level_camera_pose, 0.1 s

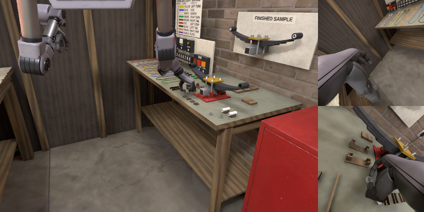R 179 487 1278, 0 100 0, 100 0 -3, 7, tips 15 30 108, 22 60 109, 5 44 70, -11 40 62, -27 37 57. L -536 210 1207, 0 100 0, 7 0 -100, 38, tips 15 -10 115, 24 -82 117, 5 -43 74, -11 -40 66, -27 -38 59. Base. Camera 1353, 0 41 91, 100 1 0
R545622569500600500600500497007t500500500i500500500m500500500r500500500l500500500 L366552552500600500507500400038t500500500i500500500m500500500r500500500l500500500 B500500500

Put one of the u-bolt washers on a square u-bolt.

R545610569500600500600500497000t501505499i500495498m500500497r500500497l500500498
